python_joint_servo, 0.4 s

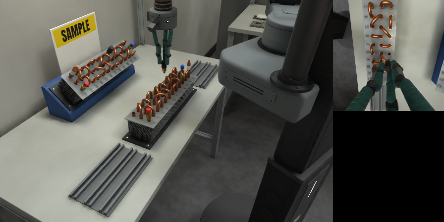R joints 50 -85 44 98 -11 44 44, 483 107 211, -1 0 -100, 35 94 0, 19. Torso joints 871. Base. Camera -292 692 678, 64 -49 -60, -61 -79 0
arm.servo_j([0.875, -1.487, 0.775, 1.710, -0.196, 0.770, 0.764])
arm.gripper.move(0.019)
torso.move(0.871)
base.move(0.000, 0.000, 0.000)

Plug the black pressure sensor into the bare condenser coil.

arm.servo_j([0.877, -1.502, 0.880, 1.700, -0.150, 0.651, 0.798])
arm.gripper.move(0.000)
